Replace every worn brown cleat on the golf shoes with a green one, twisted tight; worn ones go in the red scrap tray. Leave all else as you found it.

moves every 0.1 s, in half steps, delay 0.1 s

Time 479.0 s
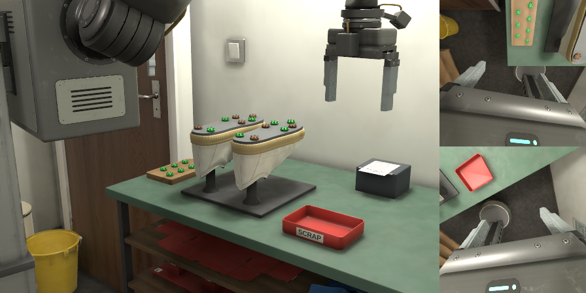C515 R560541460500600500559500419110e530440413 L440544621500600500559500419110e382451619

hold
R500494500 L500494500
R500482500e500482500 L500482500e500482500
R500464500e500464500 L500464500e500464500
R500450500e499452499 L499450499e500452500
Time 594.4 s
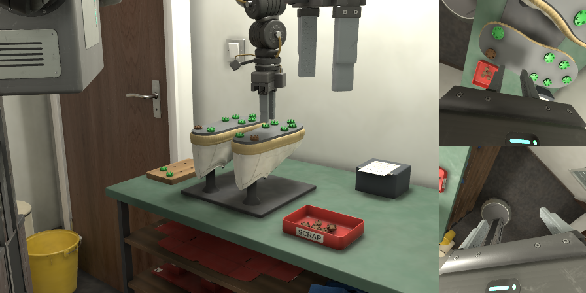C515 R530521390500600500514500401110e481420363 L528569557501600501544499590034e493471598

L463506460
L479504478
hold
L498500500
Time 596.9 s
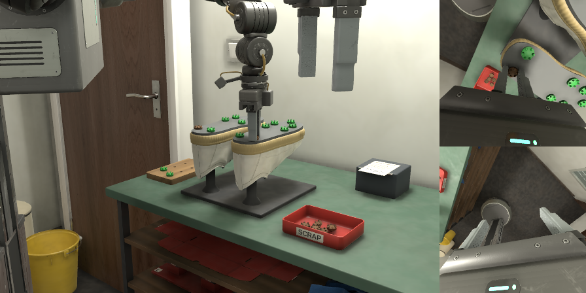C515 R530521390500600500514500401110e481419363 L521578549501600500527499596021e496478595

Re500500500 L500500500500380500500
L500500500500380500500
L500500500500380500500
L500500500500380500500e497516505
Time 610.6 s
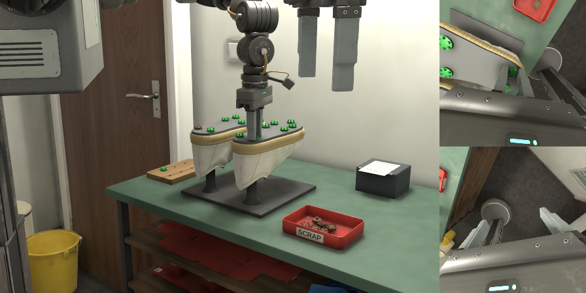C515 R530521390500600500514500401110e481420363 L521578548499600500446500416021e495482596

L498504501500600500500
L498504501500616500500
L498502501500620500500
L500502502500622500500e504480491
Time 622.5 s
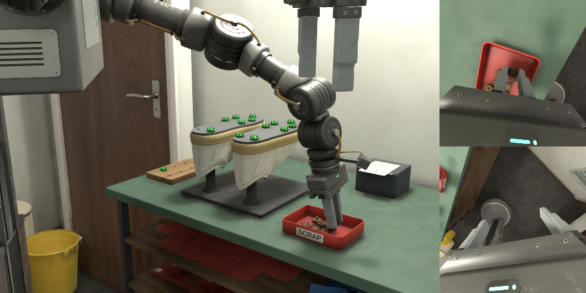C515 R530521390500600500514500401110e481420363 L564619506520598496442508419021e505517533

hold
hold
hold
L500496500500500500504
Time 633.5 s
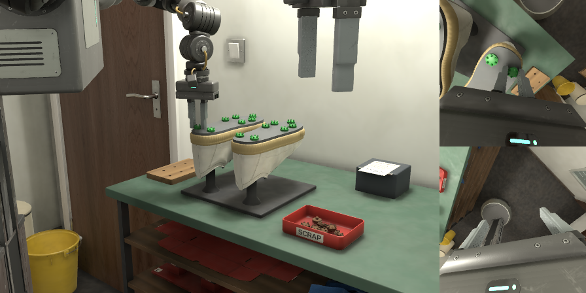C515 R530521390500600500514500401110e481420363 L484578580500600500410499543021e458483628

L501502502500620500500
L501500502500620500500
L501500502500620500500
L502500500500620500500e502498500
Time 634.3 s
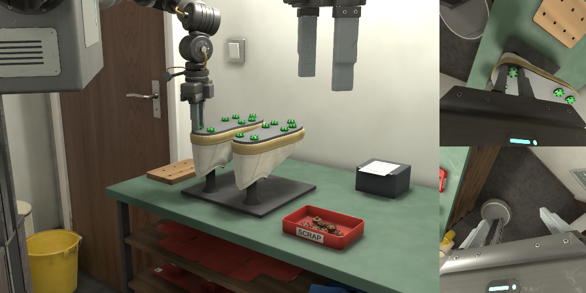C515 R530521390500600500514500401110e481419363 L484578580500600500547500588021e458484628

L500498500500548500500
L500498500500544500500
L500498502500540500500
L500498502500532500500
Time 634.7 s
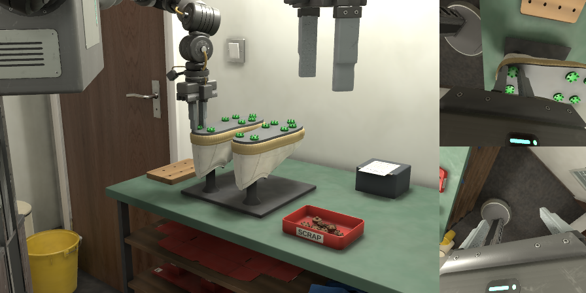C515 R530521390500600500514500401110e481420363 L484578580500600500573500568021e458483628

L500496500500518500500
L500494500
hold
hold
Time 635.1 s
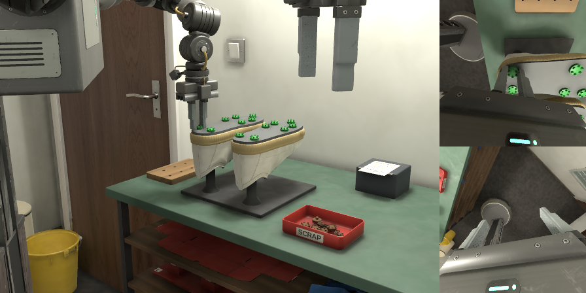C515 R530521390500600500514500401110e481420363 L484578580500600500580500560021e458484629

hold
L500492500500500498515
L500494500500500498513
hold
hold
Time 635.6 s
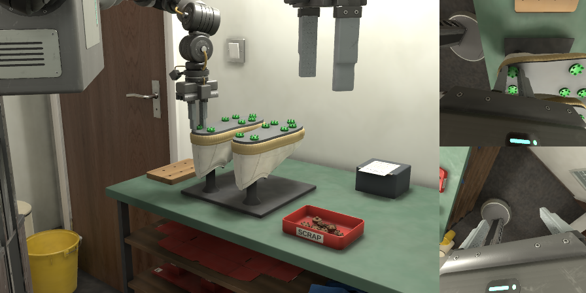C515 R530521390500600500514500401110e481420363 L484578580500600500580500559028e457483629

L500496500
L500488500
L500476500500500500540
L501454496500500500540
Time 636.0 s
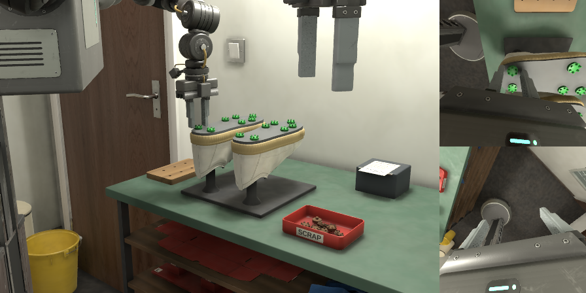C515 R530521390500600500514500401110e481420363 L484576580501600500581499559034e457483629

L506430491500500500540e503442495
L515410475500500500540e518420484
L525400459500500502530e535406468
L534410445e549408454
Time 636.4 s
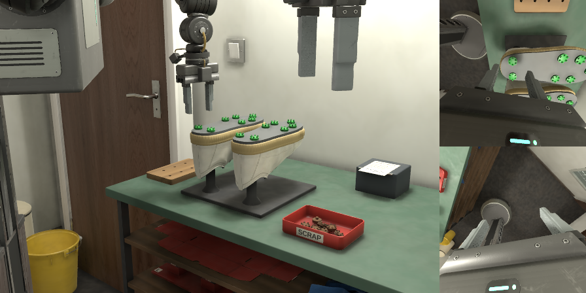C515 R530520390500600500514500401110e481420363 L485566580501600500580499559057e458473628

L540424440
L533450451
L520470468
L508488485500500500500
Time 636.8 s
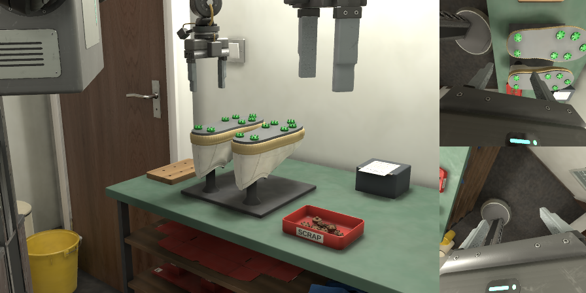C515 R530521390500600500514500401110e481420363 L492548568500600500580500559079e467458619

hold
hold
L500500500
hold
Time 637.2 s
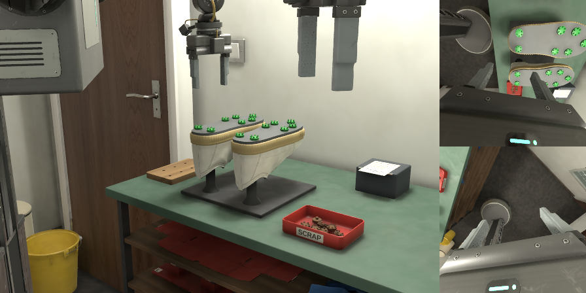C515 R530520390500600500514500401110e481420363 L493547566500600500580500559079e469456617

hold
hold
hold
hold
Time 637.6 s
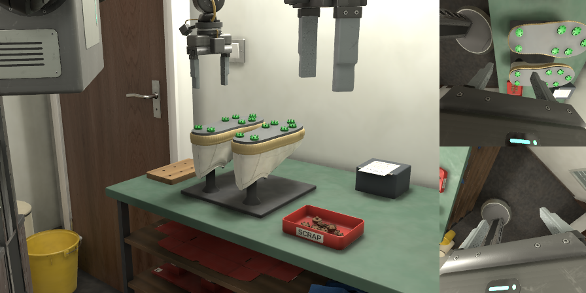C515 R530521390500600500514500401110e481420363 L493547566500600500580500559079e469456617

hold
hold
hold
hold
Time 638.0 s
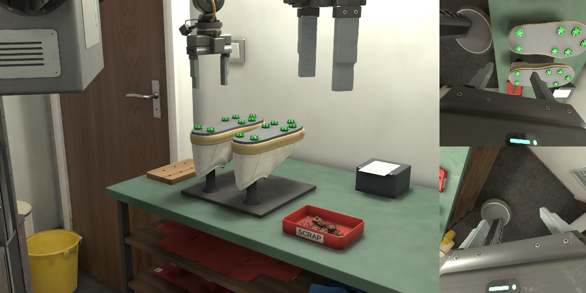C515 R530521390500600500514500401110e481420363 L493547566500600500580500559079e469456617

hold
hold
hold
hold
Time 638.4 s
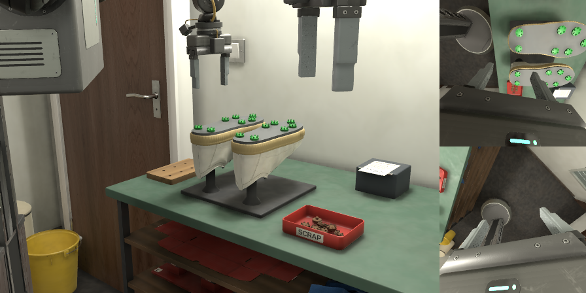C515 R530521390500600500514500401110e481420363 L493547566500600500580500559079e469456617

done
